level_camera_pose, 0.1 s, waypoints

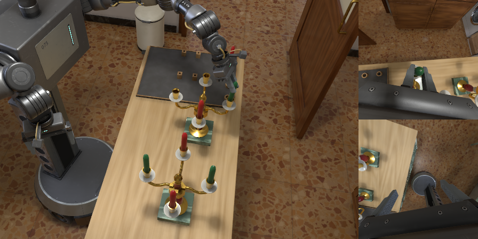R -364 961 629, 0 100 0, -94 0 -34, 110. L 255 1038 966, 47 85 -24, -44 -2 -90, 19. Base. Camera 2200, 3 79 61, 100 -4 0
R409740407500600500406500466110 L564760491547585476456498410019 B500500500

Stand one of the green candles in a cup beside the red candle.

L564762491546585476456499410015
